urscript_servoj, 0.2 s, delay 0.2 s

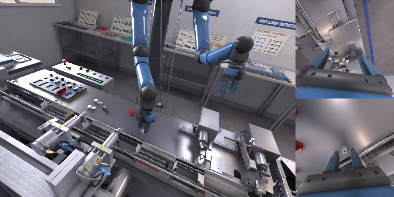R joints 1 37 47 0 -84 60, 639 -230 947, 0 0 -100, 88 48 0, 36. L joints -5 39 87 0 -113 28, 661 161 1185, 21 -2 -98, -38 92 -10, 94. Torso joints 845. Base. Camera 1152 -386 1523, -78 24 -58, 20 97 12
servoj([0.0254, 0.6454, 0.8161, 0.0007, -1.4609, 1.0425]) # right
rq_move(157) # right
servoj([-0.0946, 0.6778, 1.5111, -0.0023, -1.9769, 0.4971]) # left
rq_move(0) # left
set_torso([0.845])
set_base([0.000, 0.000, 0.0000])

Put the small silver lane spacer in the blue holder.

servoj([0.0230, 0.6696, 0.7069, 0.0009, -1.3769, 0.9623]) # right
rq_move(170) # right
servoj([-0.0947, 0.6777, 1.5120, -0.0022, -1.9774, 0.4973]) # left
set_base([0.000, 0.000, -0.0002])
